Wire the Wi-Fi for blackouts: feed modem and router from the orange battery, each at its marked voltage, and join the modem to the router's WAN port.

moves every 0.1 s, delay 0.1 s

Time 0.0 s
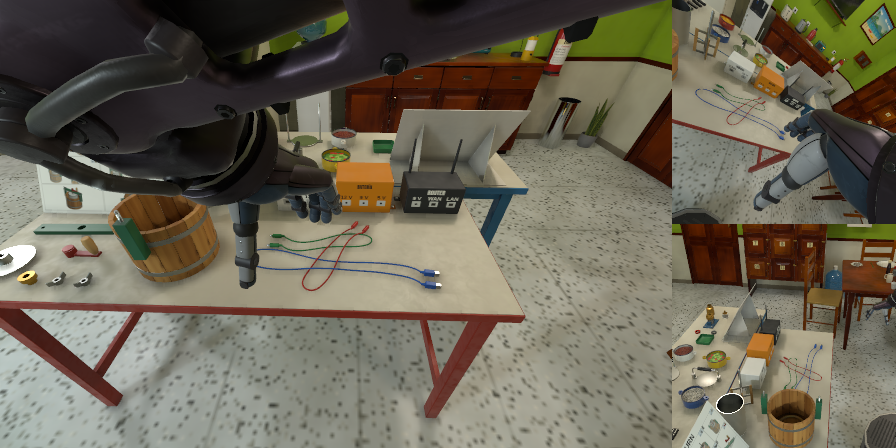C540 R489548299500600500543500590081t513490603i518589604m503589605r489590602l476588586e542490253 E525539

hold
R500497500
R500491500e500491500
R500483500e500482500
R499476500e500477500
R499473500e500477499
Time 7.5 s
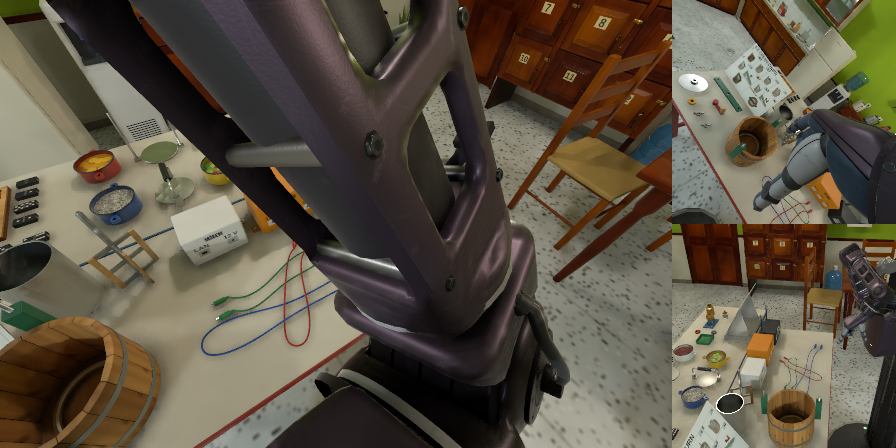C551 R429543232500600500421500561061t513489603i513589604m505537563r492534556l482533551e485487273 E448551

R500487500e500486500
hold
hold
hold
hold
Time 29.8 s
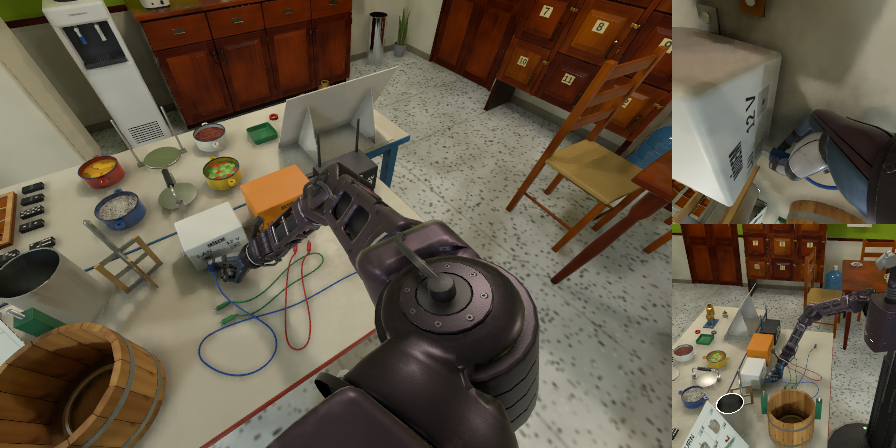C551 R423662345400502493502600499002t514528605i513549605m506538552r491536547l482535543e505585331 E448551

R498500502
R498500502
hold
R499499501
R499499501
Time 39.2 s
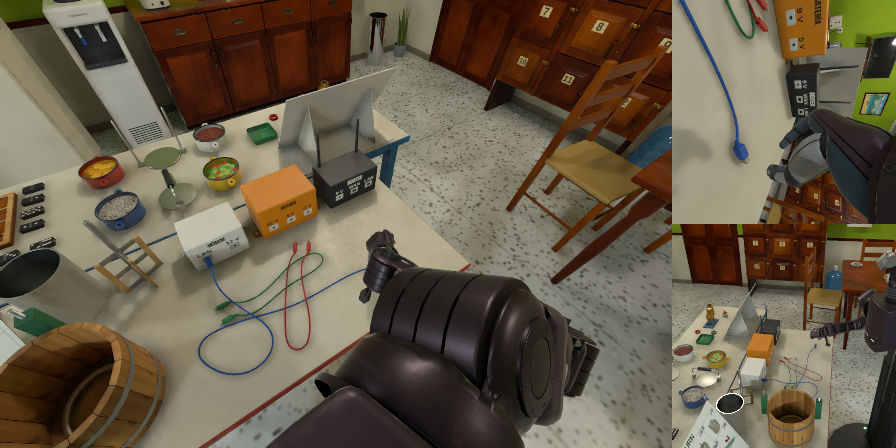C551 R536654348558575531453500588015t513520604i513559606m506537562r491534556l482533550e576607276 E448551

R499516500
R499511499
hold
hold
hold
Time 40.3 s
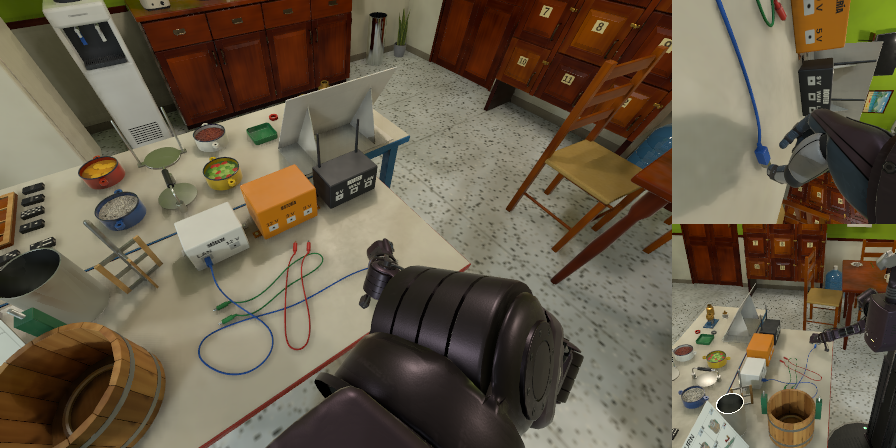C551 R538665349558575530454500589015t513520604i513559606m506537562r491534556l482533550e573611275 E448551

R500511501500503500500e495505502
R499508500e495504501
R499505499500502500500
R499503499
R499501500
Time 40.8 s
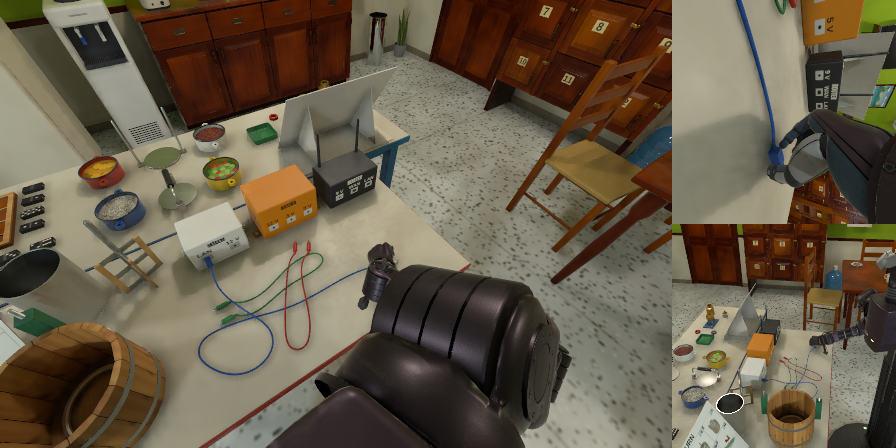C551 R538669350559576528458500591015t513520604i513559606m506537562r491534555l482533550e571613275 E448551

hold
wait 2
Rt500505500i500494500
hold
Ri500494500
Rt500504500i501493500
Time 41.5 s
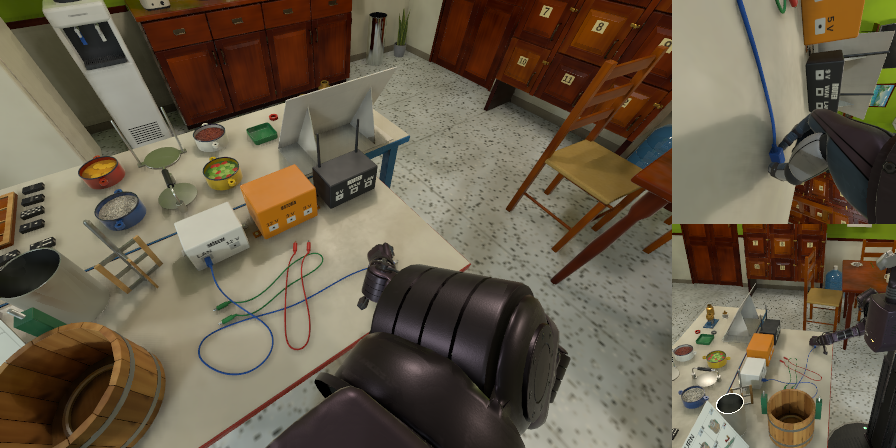C551 R538670350559576528458500591009t513524604i513554606m506537562r491534556l482533550e570613275 E448551

Rt500504500i501494500
Ri501493500
Rt500501500i500496499
Rt500508497i501490496m500500499r500500499l501500499
Rt502517494i503483492m500500497r500500497l501500498
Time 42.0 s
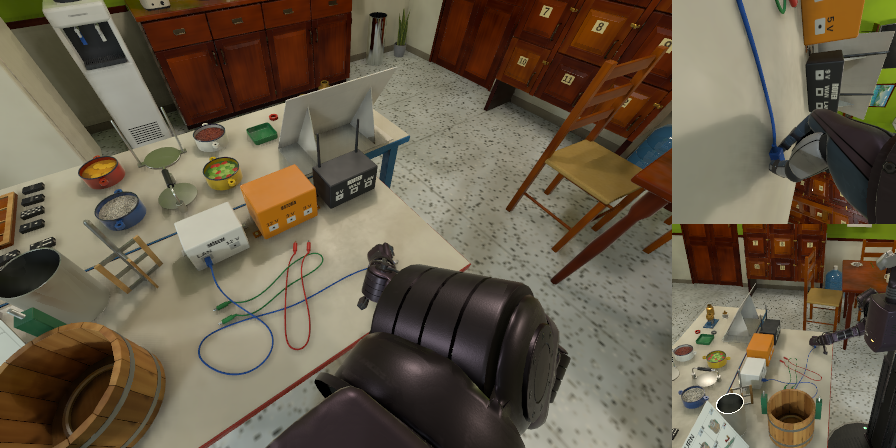C551 R538670350559576528458500591004t513526605i513549606m506537562r491534555l482533550e570613275 E448551

Rt502523491i504479490
Rm500500497l501500498
Rm500500497r500500498l501500498
Rt503522491r500500498
Rm500500497r500500498l500500498
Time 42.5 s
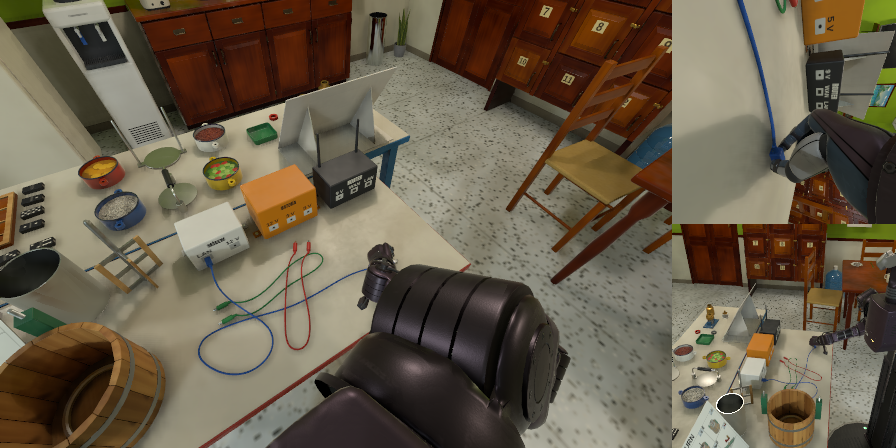C551 R538670350559576528458500591002t512528604i514547605m506537558r492534552l483533547e570613275 E448551

hold
Rt504521492m500500497r500500498l500500498
hold
hold
R498493501498497498500m500501499r500501498l500501499
R497487503496494497500
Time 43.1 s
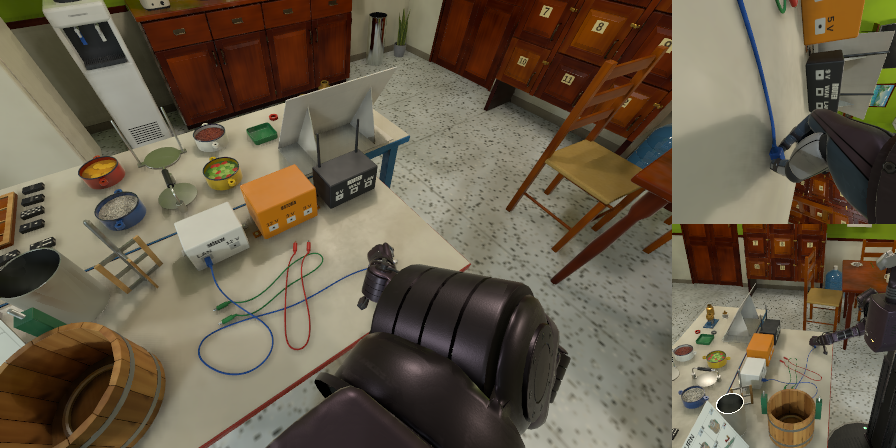C551 R538670350559576527458500591002t513528604i514548605m506537554r492533550l482533545e570613275 E448551

R495484507493490495500
R493486510491487493500
R492488513490486492500m500500499r500501499l500501499
R492490513491486491500
R492492513491486491500
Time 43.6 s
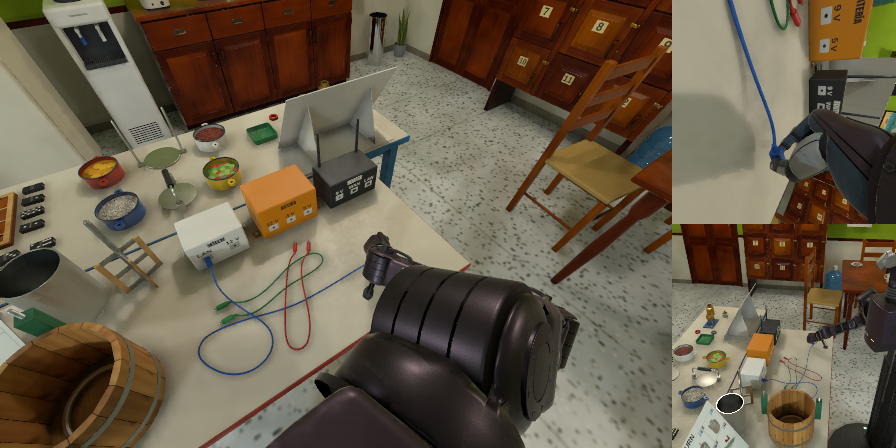C551 R536663354562573529443516581002t513528604i514548605m506538553r492534548l482534544e575606285 E448551

R492493513491486491500
R491494513491487490500
R491495513492486489500
R491495513492486489500
R492495513493486489500
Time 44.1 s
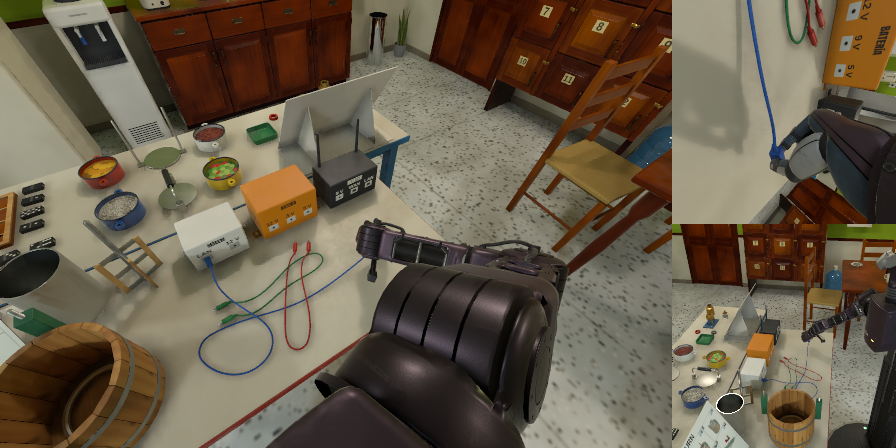C551 R532660361566567535430538560002t513528604i514548605m506538552r492535547l482535543e574598301 E448551

R491495513493487489500
R491496513494487489500
R491496513494486489500
R491496512495486488500
R491496511495486488500
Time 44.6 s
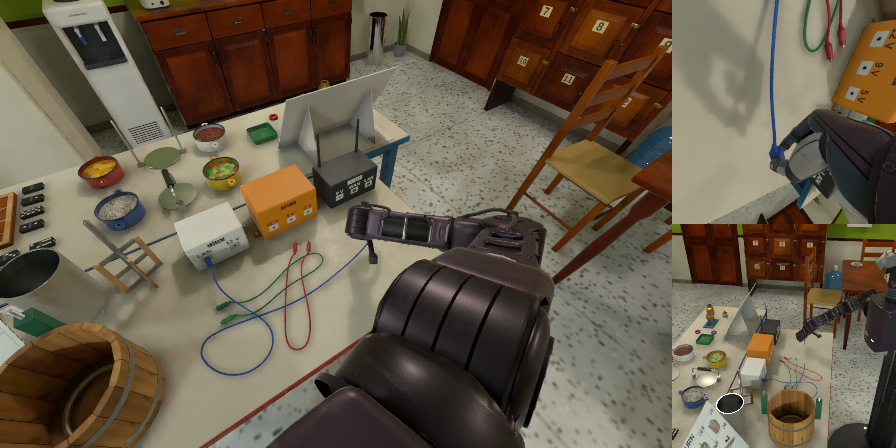C551 R528657368569557544428559537002t513528604i514548605m506538552r492535547l482535543e568592312 E448551

R491497511496486488500
R491498512496486488500
R491498512497486488500
R491498511497486487500
R492499510498486487500
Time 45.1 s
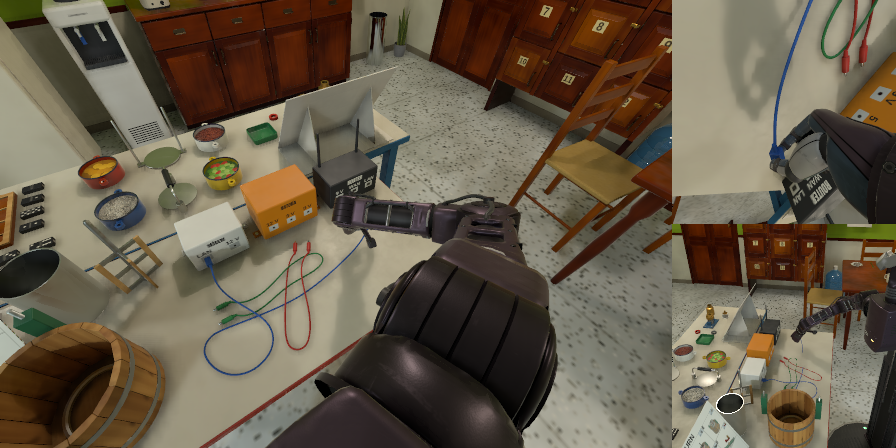C551 R524656375568546558437576514002t513528604i514548605m506538552r492535547l482535543e561592318 E448551

R492499510499486487500t504521491r499501499
R492500511500486487500
R492500510500486487500
R492501510500486487500
R493502509501487487500
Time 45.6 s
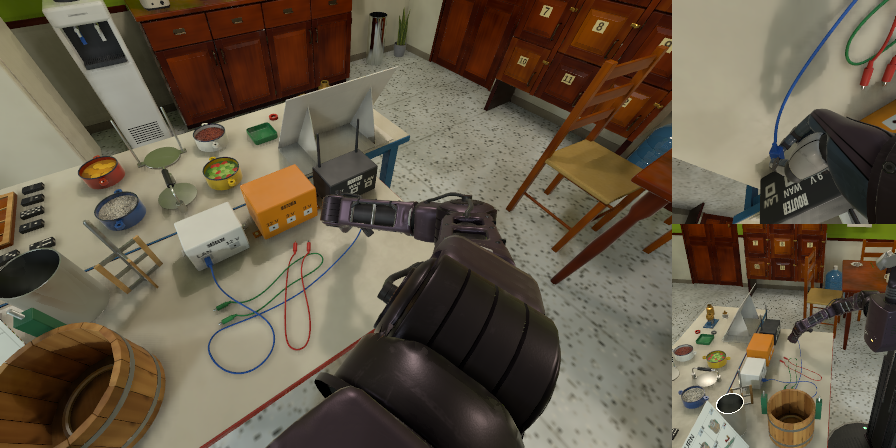C551 R520655382561532573455589499002t514528604i514548605m506538552r491536547l482535543e554594321 E448551

R493503509502487487500
R492503509503486487500
R492504509503486487500
R492504509504486487500
R492504509505486488500
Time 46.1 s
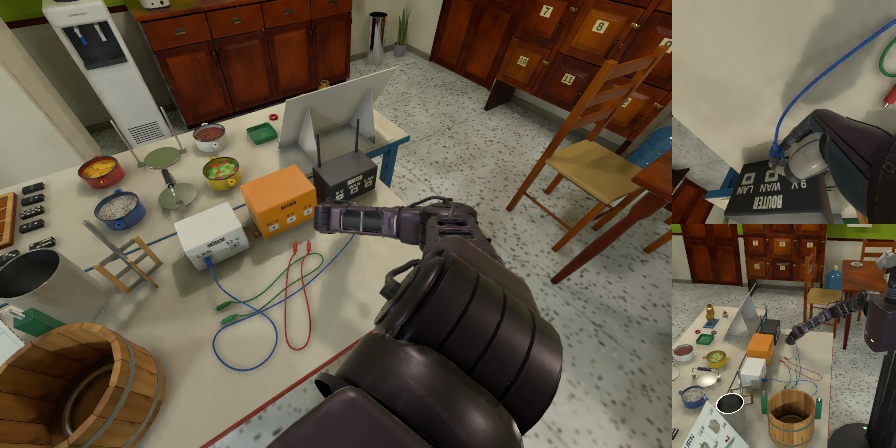C551 R516656388547516587479597493002t515528604i514548605m506538552r491536547l482535543e548597322 E448551

R492505509505486488500
R493504508505487489500
R494503505504492494500
R497501501502497498500
hold
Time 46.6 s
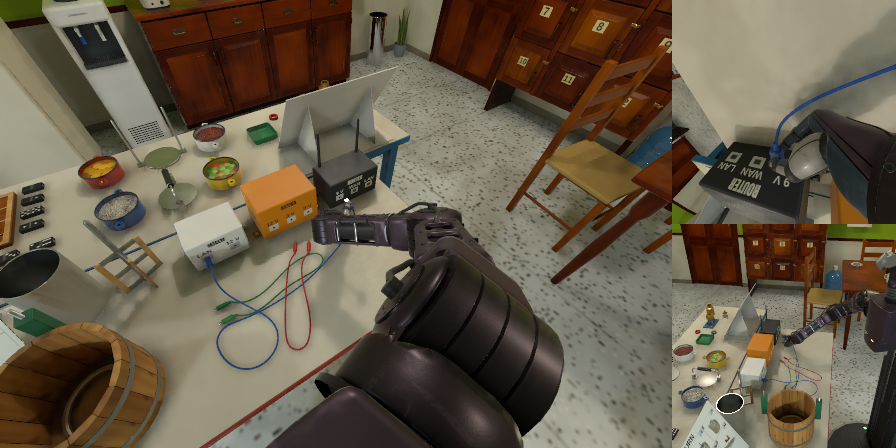C551 R512658393529502596498600499002t515528604i514548605m506538552r491536547l482535543e544599321 E448551

hold
Rt501520492
hold
hold
hold
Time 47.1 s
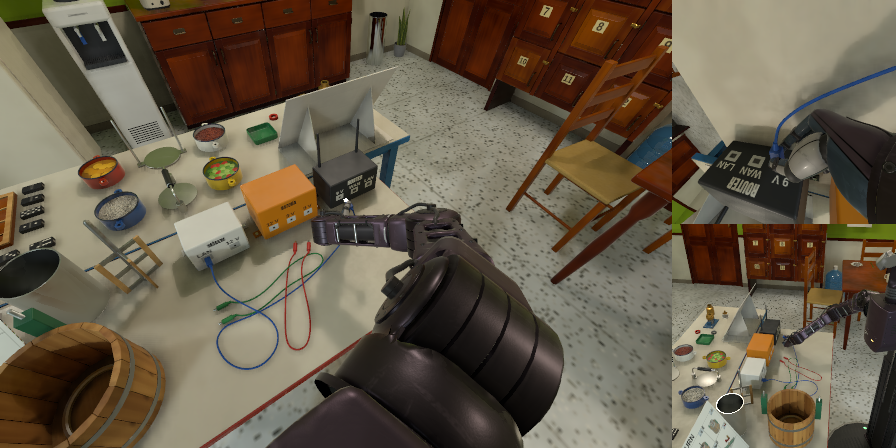C551 R512658393528501596498600499002t514528604i514548605m506538552r491536547l482535543e544600321 E448551

hold
hold
R504500504499499499500
R509502509
R514505515498499499500
R518507518497498499500
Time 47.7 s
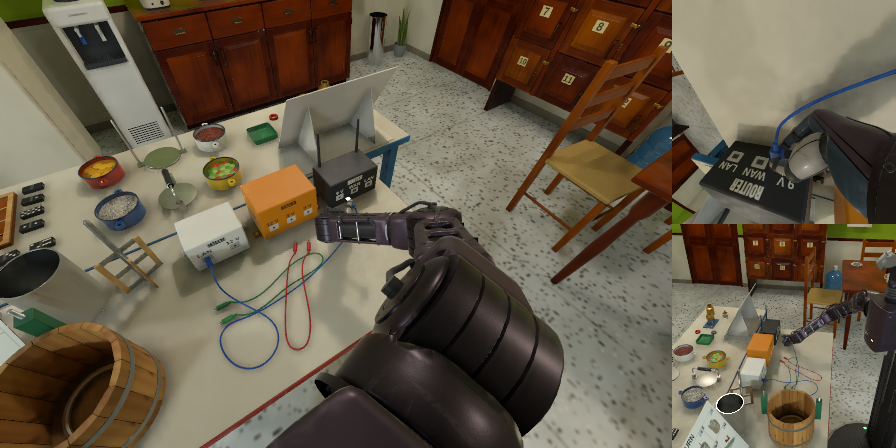C551 R514659395527502596499600498002t514528604i514548605m506538552r491536547l482535543e544599322 E448551

R518507519497498499500
R515506517497498499500
R509504513498498499500t501521491i504477489
R505502508498499499500
R500500505
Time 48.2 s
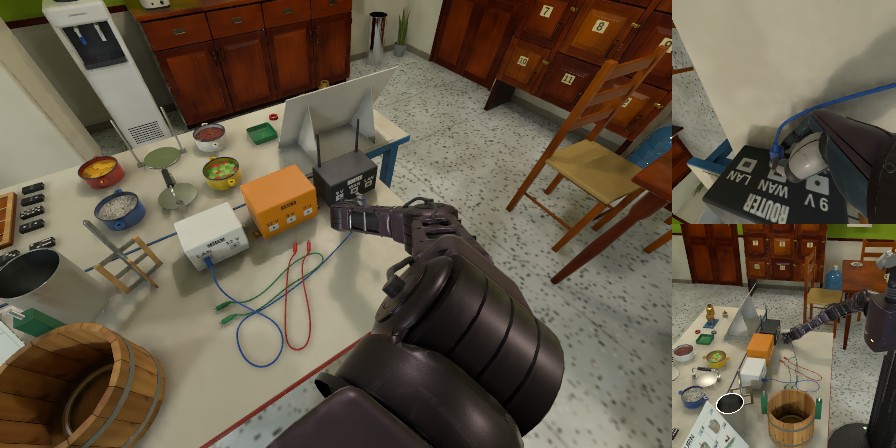C551 R522663404524506597502600493002t514528604i514548606m506538552r491536547l482535543e543598323 E448551

R497499505
R496499504
R496499504
R496499503
R496499503
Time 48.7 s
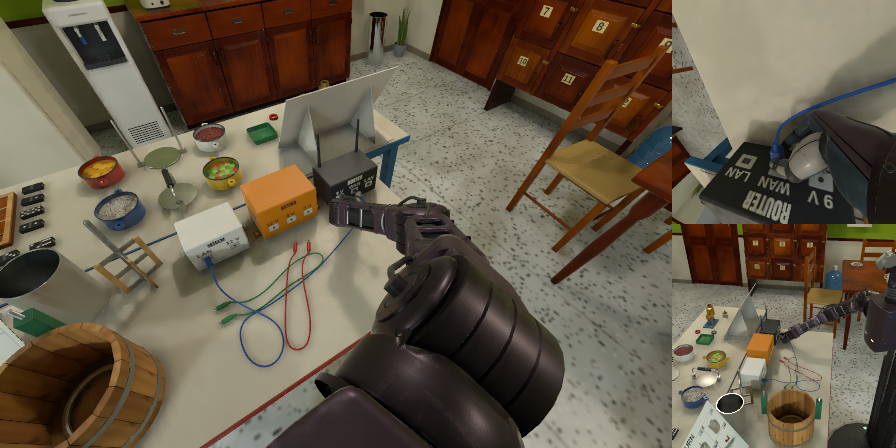C551 R521663407525507597502600493002t514528604i514548606m506538552r491536547l482535543e539598323 E448551

R497499503
R498499503
R498499502
R498500502
hold
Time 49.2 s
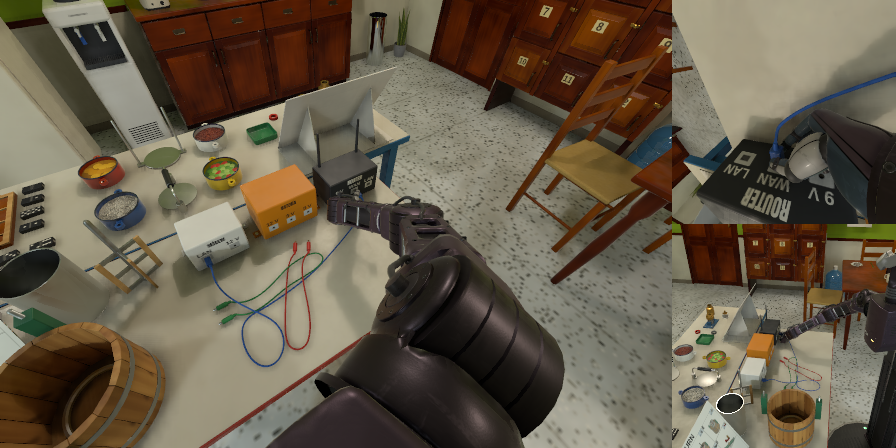C551 R520663409525507597502600493002t514529604i514548606m506538552r491536547l482535543e537599324 E448551

R498499501
hold
hold
hold
R498499501
R497499503
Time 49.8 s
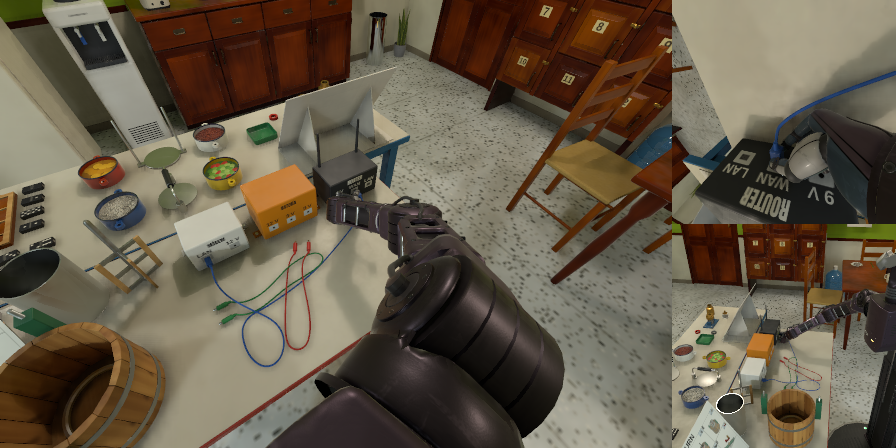C551 R519663409525507597502600493002t514529604i514548606m506538552r491536547l482535543e536599324 E448551

R496499504
R495499504
R495499505
R495499506
R495499507
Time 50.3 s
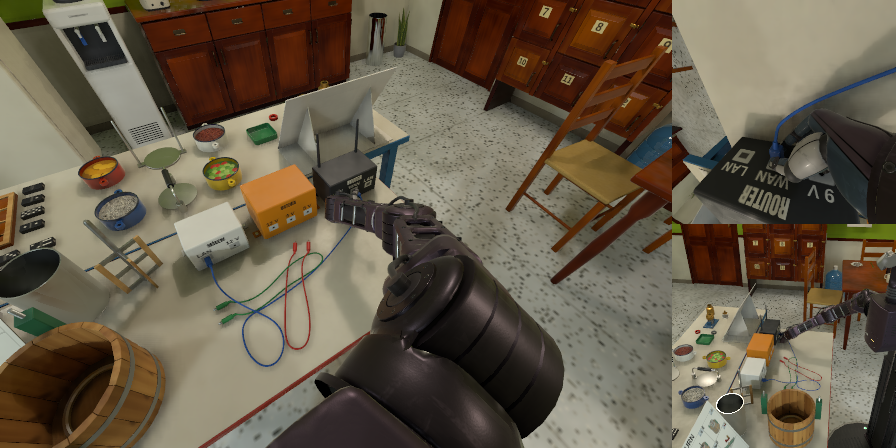C551 R518663410525507597502600493001t515529604i514548606m506538552r491536547l482535543e533599325 E448551

R495499507t499521492
hold
hold
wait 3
R497499502t499511497i502488496
R499499500t500500499i500499500
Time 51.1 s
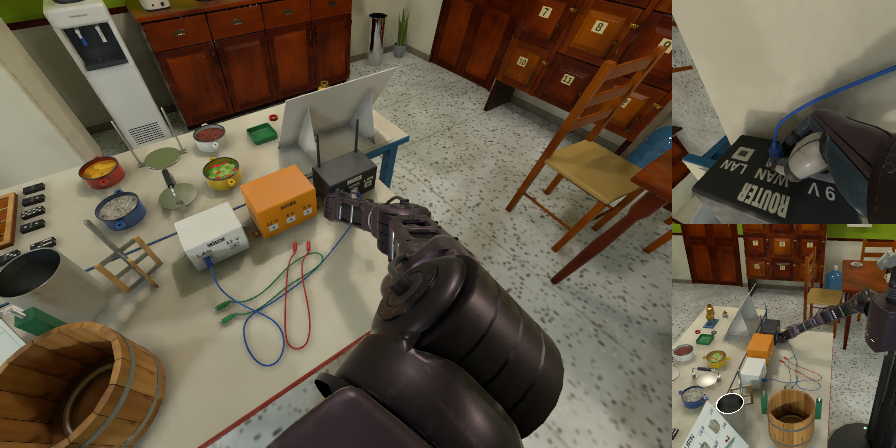C551 R518663411525507597502600492002t515528604i514548605m506538552r491536547l482535543e531600325 E448551

Rt500498500i500502500
R498499500t500496500i499504500
R498498495t499492500i499510499m500500502r500500501l500500501
R499497487t498491500i499510499m500499506r500498505l500499503
R499496479t498496500i499507499m500500505r500499504
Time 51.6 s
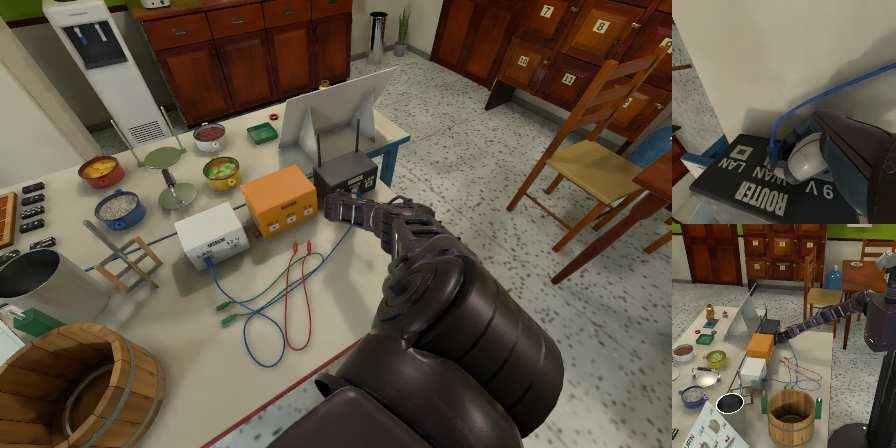C551 R518663410524507597502600493009t515524604i514553606m506538553r491536547l482535543e534599324 E448551

R499494475t498499500i499502500m499500505r501498504l501499504
R500487475m499500505r500500504l500500503
R502478479t499501500
R507468483i500499500
R511461486r500500502l501500501
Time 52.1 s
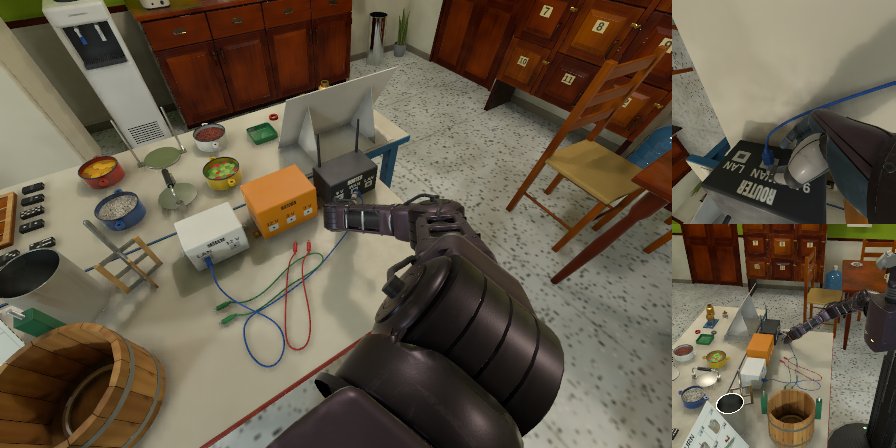C551 R518658399524507597502600493016t513519604i512559605m505537561r491534553l481534548e546595323 E448551

R513462489
R510469492m500500501
R506481495l500499501
hold
hold
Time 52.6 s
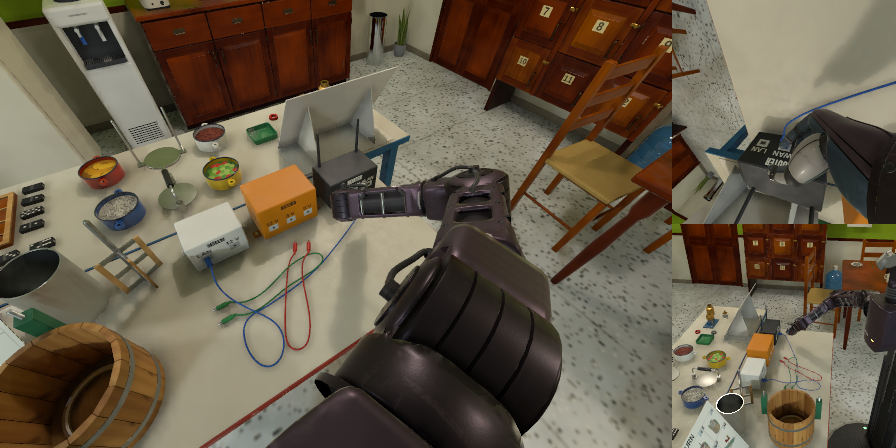C551 R522642394524507597502600493015t513520604i513559605m505536562r491534555l482533549e558582326 E448551

hold
Rt500499501i500501501
Rt500493502i500508502
Rt500482502i500519501
Rt500475499i500525498
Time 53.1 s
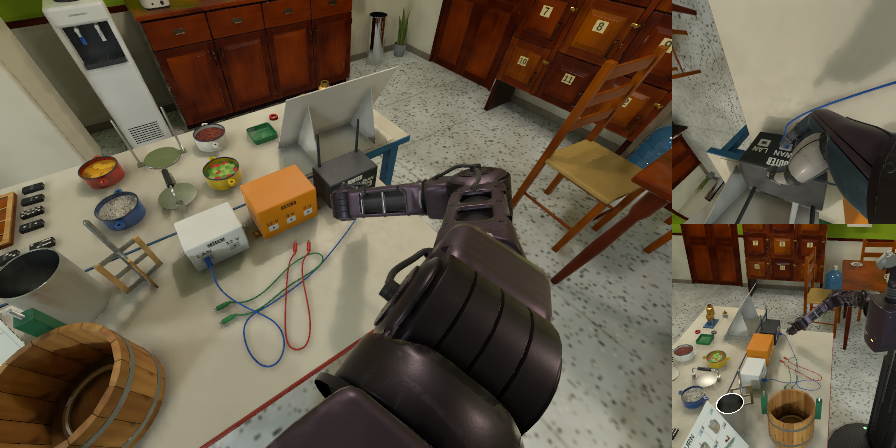C551 R523642394524507597502600493022t513516606i513564607m505537562r491534555l482533550e558582326 E448551

Rt500477497i500521497
Rt500485497
hold
hold
Ri500501500
R495500496499501502500t500508500i500492500
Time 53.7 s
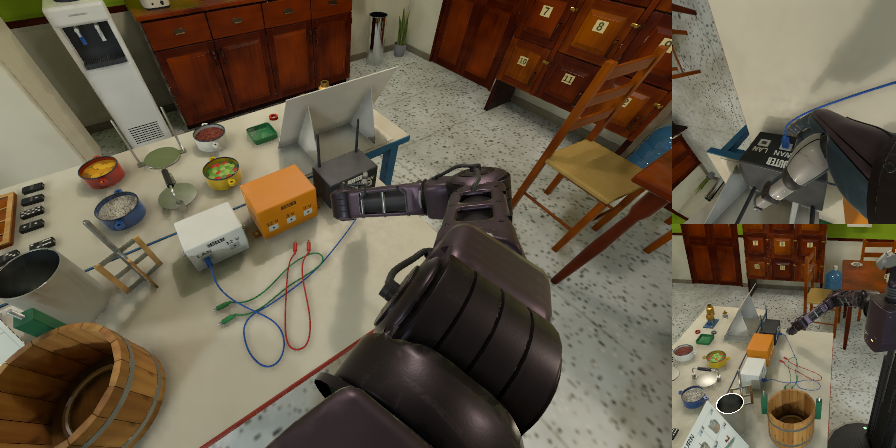C551 R523642394524507597502600493060t513490603i512589604m505537562r491534555l482533550e558582326 E448551

R488502491496503508500t500511497i500488496
R482504487493505513500t500512494i500489494
R479505486492506515500t500513487i500488487
R479504486493507516500t500512489i500490490
R480504486493507516500t500512492i501490493
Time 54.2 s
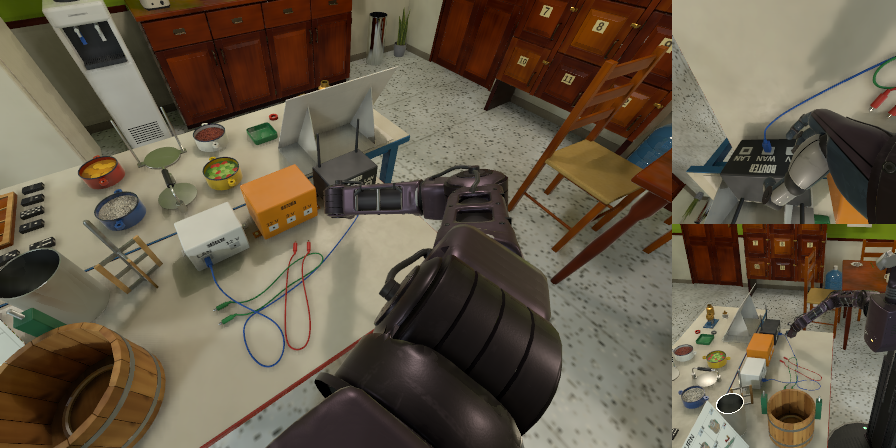C551 R516644389529521593483597484035t513506596i512571595m505537562r491534555l482533550e557583326 E448551

R481505486493507517500t501511497i502490498
R482505486493506518500t501508500i501494500
R483505486494506518500t500503499i500497499m500500499r500500499
R484505486494506517500t500499500i500496500m501500500r500499500
R484506486494506518500t500499500m501500500r500500501
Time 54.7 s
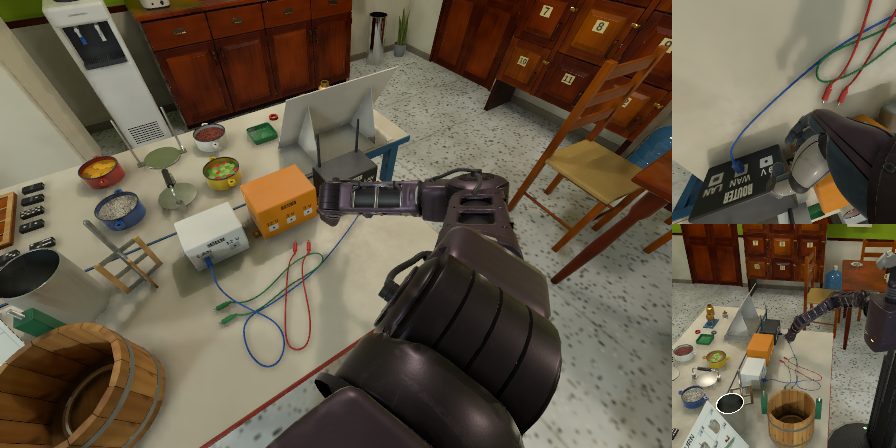C551 R506647382530541586452585477017t514519590i514560591m505537562r491534555l482533550e557584325 E448551

R483506486494506518500t500501501m500500501r500500501
R484507484495506518500t500504500
R485506484495506518500t500502499i500498499m499500500r500500499
R485506484495505518500t501507498i501493498m500500498r500500498l501500499
R485506484496505518500t500501500i500498500m500500499r500500499l501500500
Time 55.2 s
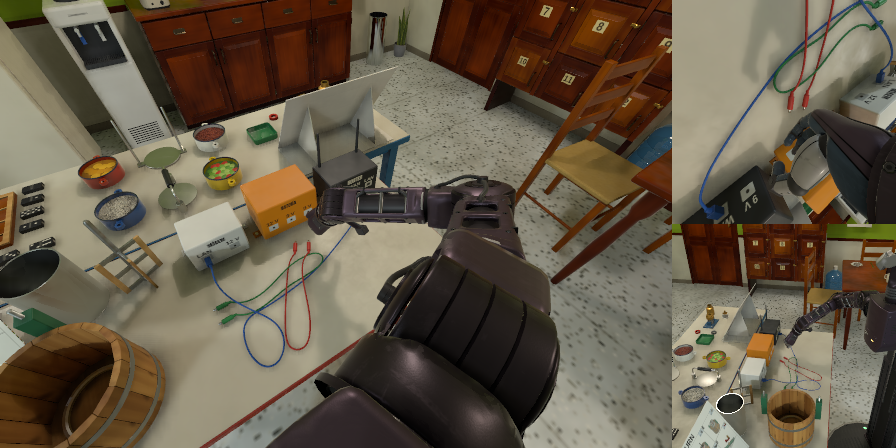C551 R498651374523558578425562477013t514520590i514556591m505537563r492534556l482533550e560586323 E448551

R484507484496506518500t501505499i501495499m500500498r500500499l500500499
R484507484496506518500t500499501i499504501m500500501r500500501l500500501
R485507484497507518500
R486507484498507518500
R486509485499507518500
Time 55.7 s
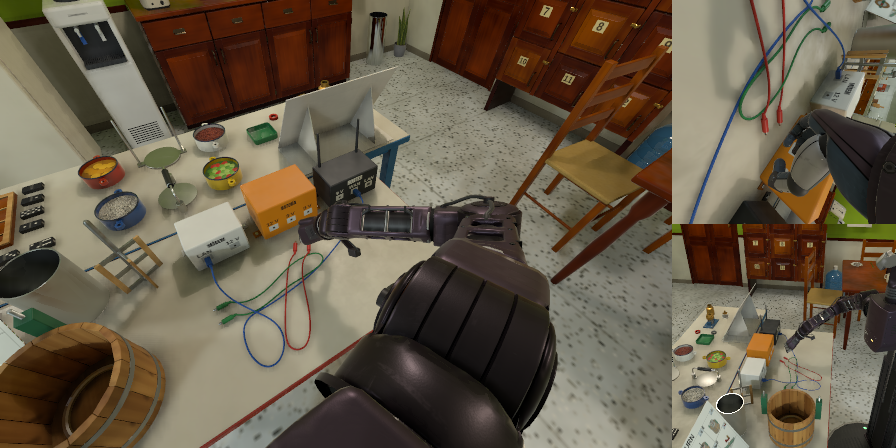C551 R490655366512568572407533483011t514523590i514556591m505536562r492534555l482533550e562591317 E448551

R486510487499507518500
R488513491500507518500
R490516497500506517500
R494515500500504512500
R497508500
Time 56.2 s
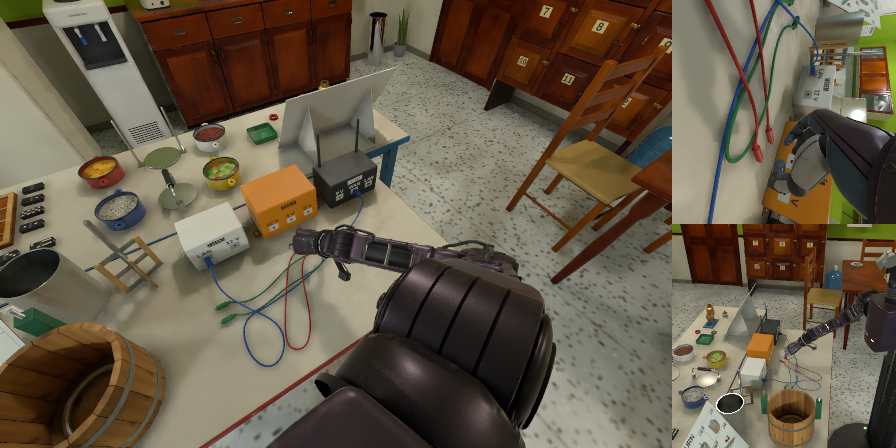C551 R483662362498571570400503494012t514522591i514557591m505537562r492534556l482533550e562605304 E448551

R499502499501501501500
hold
hold
hold
R499504503
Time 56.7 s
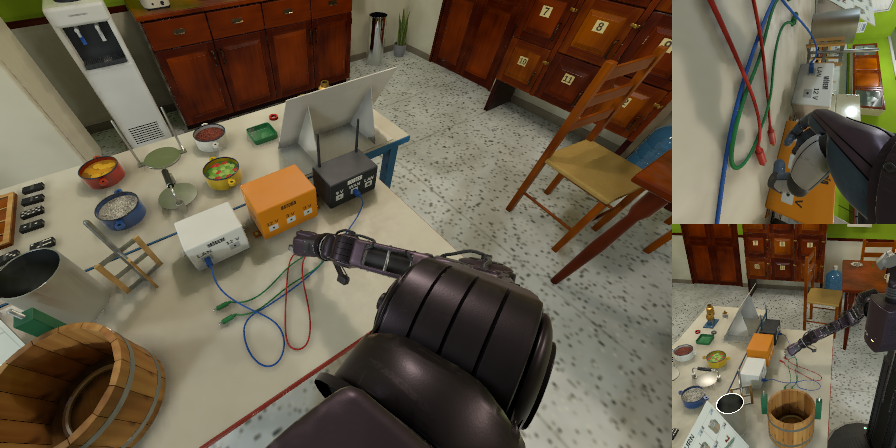C551 R483663362497570571400500496012t514522591i514557591m505537562r492534556l482533550e561608302 E448551

R500509507
R500513510
R499515510500499500500
R499514506
R500511502
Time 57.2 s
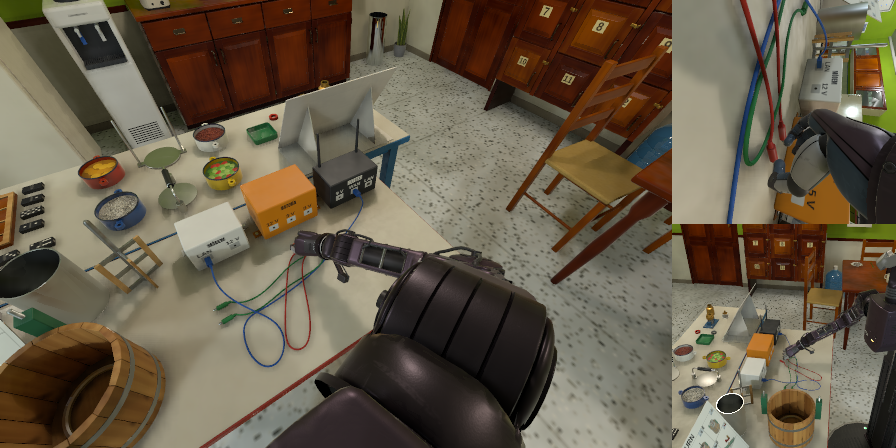C551 R483669366497570571400500495012t514522591i514557591m505537562r492534556l482533550e558609304 E448551

R500508499
R499506499
hold
hold
hold
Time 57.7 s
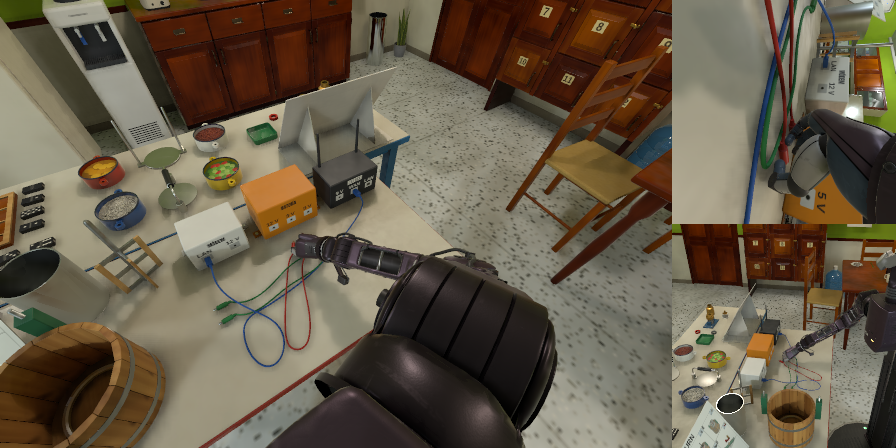C551 R483672366496570571400500495012t514522590i514557591m505536562r492534556l482533550e556610304 E448551

hold
hold
Rt501505500i500495500
hold
hold
Ri501495500
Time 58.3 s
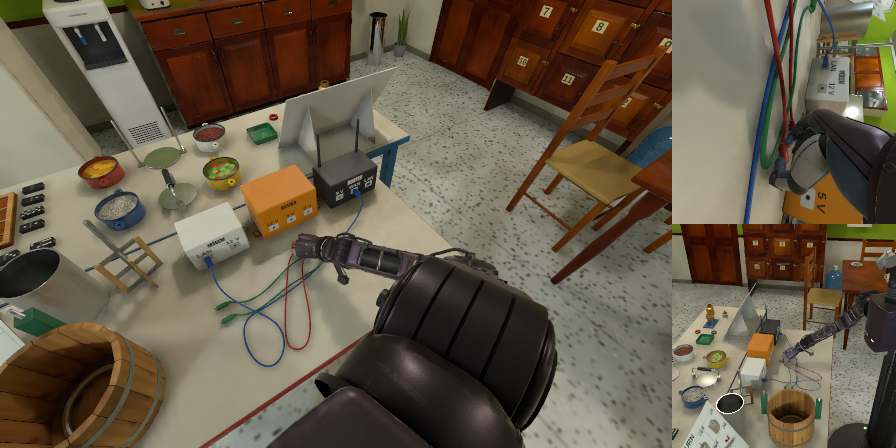C551 R483672366496570571400500495006t514526590i515553591m505536562r492534556l482533550e556610304 E448551

Ri501495500
R500500499t500496500
R500500499i500495500
Ri500495500
Ri500495500
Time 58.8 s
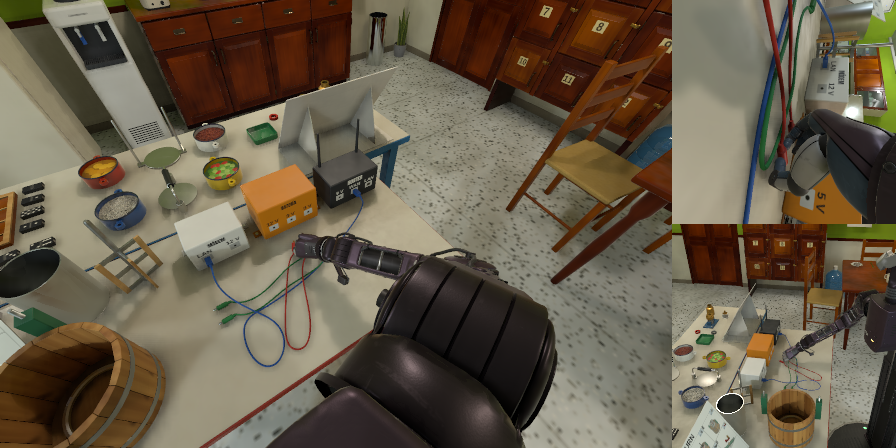C551 R483672366496570571400500495006t514524590i515548592m505536562r492534556l482533550e556610304 E448551

R500500500i500495500
Rt501504499i501497498
Rt501512496i502491494m500500498r500500498l500500498
Rt502518491i503486488m500500497l501500498
Rt502518490i504484487r500500497
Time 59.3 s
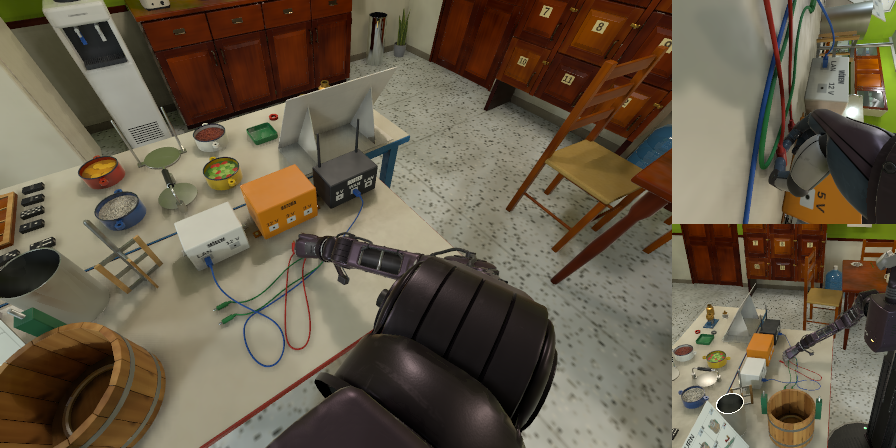C551 R483672366496570571400500495003t514525590i516545591m505537561r492534555l482533549e556610304 E448551

Rt502520489i504482487m500500497l501500498
Rm500500497r500500498
R499499500r500500498l500500498
R499494500500499499500m500500497r500500498l500500498
R500486501500498497500t503517490i504483487r500500498
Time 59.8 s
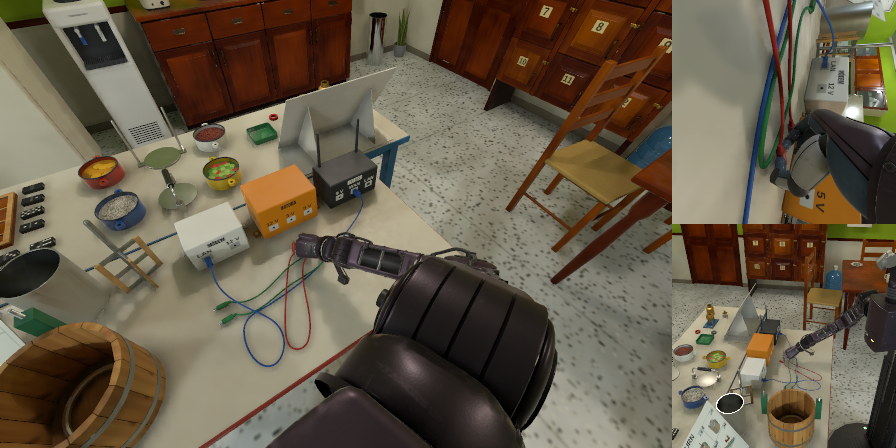C551 R483672366497571571400500495003t514526591i516546592m505537557r492533552l482533547e556610304 E448551

R503479503501495492500t502512493i503487491m500500498r500500498l500501498
R506476505501492487500t501509495i502490493m500500498r500500498
R508478508502491484500t501510495i502489493r500501498l500501498
R510482510502491484500m500501498r500501498
R512485511502490484500t501509496i502490494l500501499
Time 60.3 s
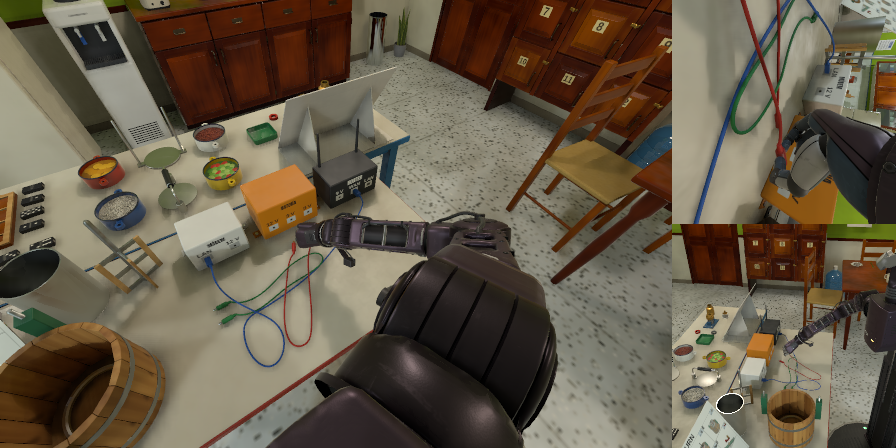C551 R486662369502569572403520484002t514526591i516545592m505537554r492534549l482534544e560598314 E448551

R514486513502490484500t501510495i501489493r500501499
R515488516502490484500t501512494i502488492
R517490518503490484500t502514492i503486490
R518493520504490484500t502513493i503487491r499501499
R518495522504489485500t501509496i501490494l500501499
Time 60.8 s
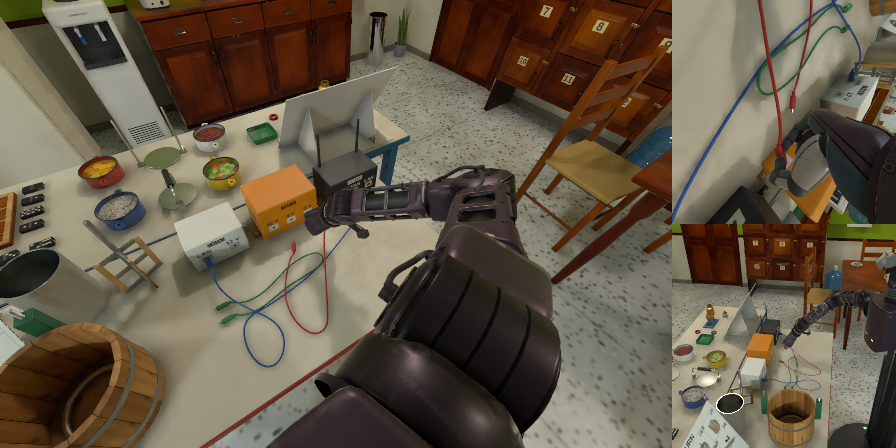C551 R494655377507564577417547469003t514526591i516545592m505538553r492535547l482535543e559582325 E448551

R518497522505489485500t501509495
R517499522507490486500r500501500
R515500520507491488500
R513500517505493490500
R508500509503496494500
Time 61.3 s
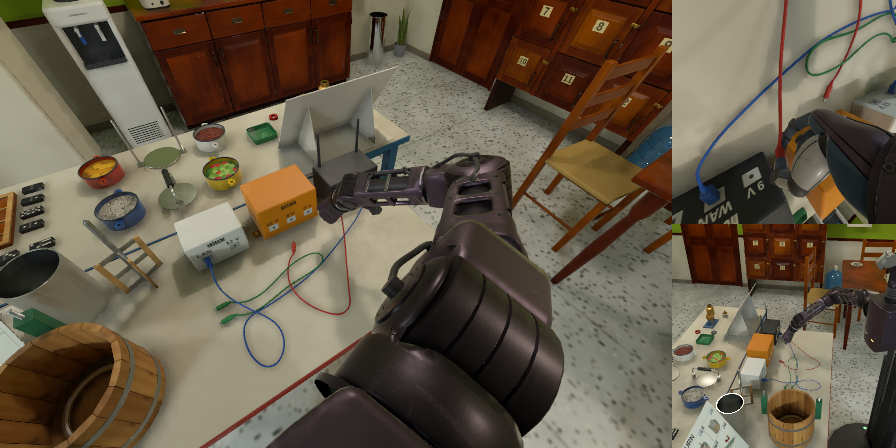C551 R504655389508554584438568462002t514526590i519545592m505538553r491536547l481536542e557578328 E448551

hold
hold
hold
Rt503508496i499491493
hold
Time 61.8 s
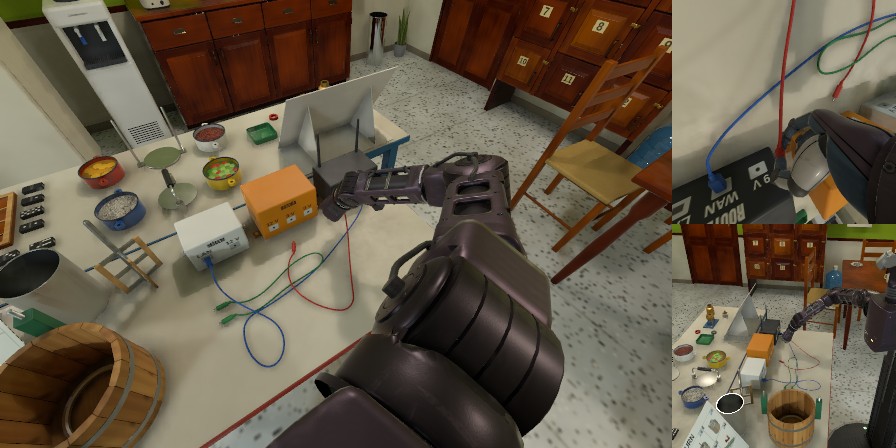C551 R505655391508552585441571462002t514526590i519545593m505538553r491536547l482536542e556578328 E448551

hold
hold
hold
Ri502491495
R501501501
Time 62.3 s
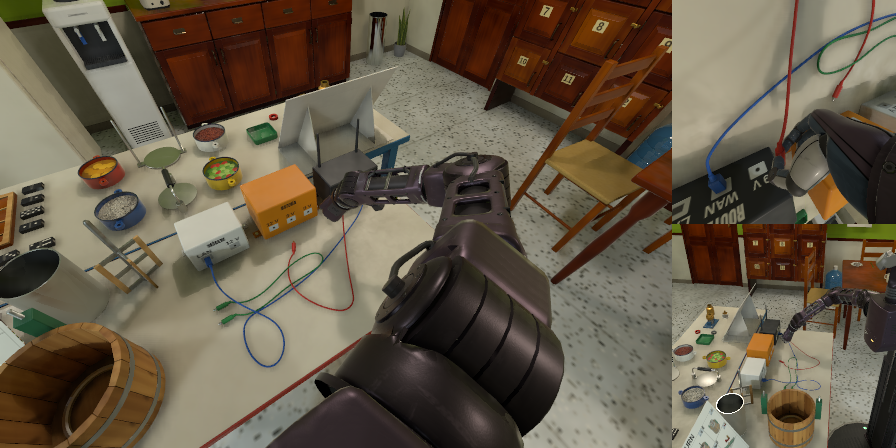C551 R505655391508552585441571462003t516525591i516545592m505538553r491536547l482536542e556578328 E448551

R503505504502500501500
R505510508504500503500
R508514511505500504500
R508515513506499504500
R507515513507499504500
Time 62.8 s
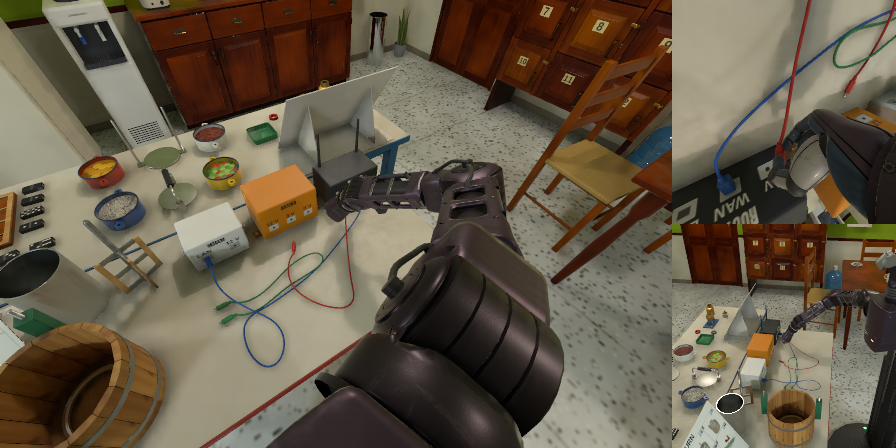C551 R508659395506548588438570465003t516525591i516545592m505538553r491536547l482536542e556581327 E448551

R505511511507500503500t499511494i502489493
R502507507505500503500t500513493i503487492
R499503504503500502500t500512494i503488493
R497500504t500509495i501491494
R496498505
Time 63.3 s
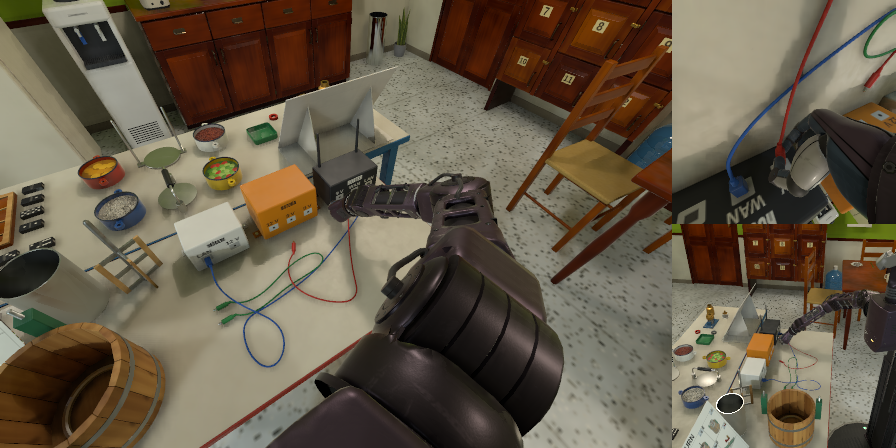C551 R509664400503541591434570471003t515526591i516545592m505538553r491536547l482536542e553587326 E448551

R496499504
R496499503t501508496i499491494
R496500502
R497500502
R497498503t502510495i503488493
